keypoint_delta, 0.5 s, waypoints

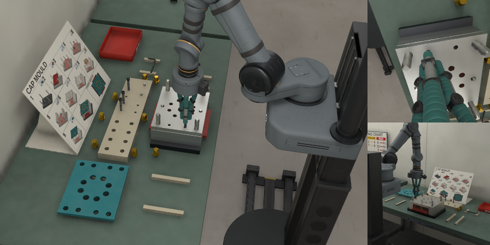R 52 1170 1230, 1 100 0, -91 0 -42, 12. Base. Camera 1304, 3 70 72, 100 -4 0

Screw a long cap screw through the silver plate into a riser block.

R501534500495499500504499502 B500500500
